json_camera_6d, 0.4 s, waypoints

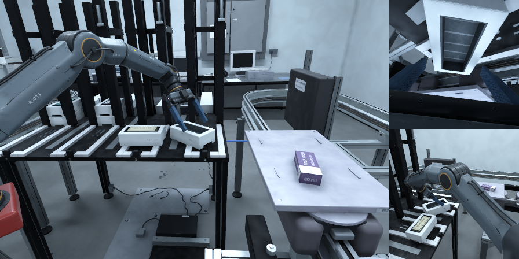R 1 -25 979, 49 87 -11, 68 -30 66, 128. Camera 445, -3 -93 -38
{"arm": {"position": [0.001, -0.025, 0.979], "rotation": [-0.544, 0.397, 0.739, 0.684, -0.301, 0.665], "gripper": 0.128}}

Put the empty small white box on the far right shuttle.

{"arm": {"position": [-0.001, 0.011, 0.996], "rotation": [-0.544, 0.403, 0.736, 0.684, -0.295, 0.667], "gripper": 0.128}}
